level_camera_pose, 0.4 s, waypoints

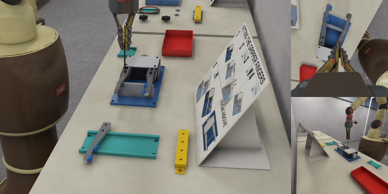R -79 511 1248, -3 100 8, -97 -1 -24, 4. Base. Camera 691, -1 50 86, 100 1 0
R480628562497600508403499476004 B500500500

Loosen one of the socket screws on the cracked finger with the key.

R480628562497600508403499476000
